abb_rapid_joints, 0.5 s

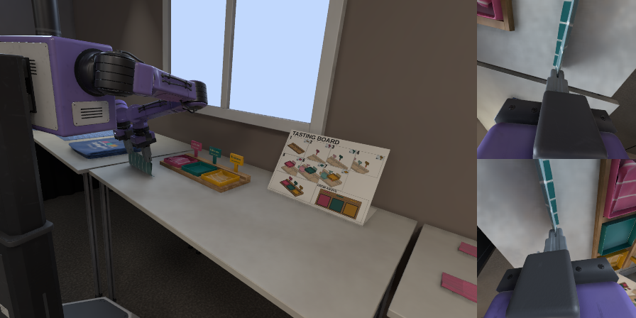R joints 81 14 72 99 -88 -89 44, 430 16 89, 20 -5 -98, 94 -26 21, 2. L joints 48 51 110 111 26 92 105, 476 183 87, 20 -5 -98, -94 26 -21, 2. Torso joints 843. Base. Camera -434 -860 473, 86 42 -29, 45 -89 8
T_ROB_R: MoveAbsJ [81.1,13.7,71.7,99.2,-88.4,-89.1,44.0], vmax, fine, tool0;
T_ROB_R: g_MoveTo 2.0;
T_ROB_L: MoveAbsJ [47.9,51.5,109.8,111.0,26.2,91.6,105.0], vmax, fine, tool0;
T_ROB_L: g_MoveTo 2.0;
Set_torso [843.1];
Set_base [0.0,0.0,0.0];

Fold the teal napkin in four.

T_ROB_R: MoveAbsJ [80.2,8.0,65.0,104.7,-99.9,-95.2,62.4], vmax, fine, tool0;
T_ROB_L: MoveAbsJ [35.5,60.2,111.7,122.3,14.3,76.8,118.5], vmax, fine, tool0;
T_ROB_L: g_MoveTo 1.9;
Set_torso [841.8];
